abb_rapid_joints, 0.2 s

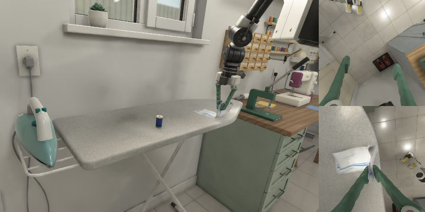R joints 34 130 -73 117 -18 12 51, 175 -715 944, 3 -3 -100, -72 69 -4, 2. L joints -5 137 38 110 -71 33 144, 507 401 1149, 0 0 -100, 0 100 0, 124. Torso joints 453. Camera 405 237 1222, 7 -95 -31, -99 -10 9
T_ROB_R: MoveAbsJ [33.7,129.9,-73.4,117.4,-17.5,12.5,50.6], vmax, fine, tool0;
T_ROB_R: g_MoveTo 1.7;
T_ROB_L: MoveAbsJ [-5.1,136.7,38.1,110.3,-70.6,33.2,144.3], vmax, fine, tool0;
T_ROB_L: g_MoveTo 124.0;
Set_torso [452.5];

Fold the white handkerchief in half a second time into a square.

T_ROB_R: MoveAbsJ [28.9,127.7,-66.2,109.5,-23.0,22.4,51.0], vmax, fine, tool0;
T_ROB_R: g_MoveTo 0.0;
T_ROB_L: MoveAbsJ [-5.1,136.6,38.1,110.3,-70.6,33.3,144.3], vmax, fine, tool0;
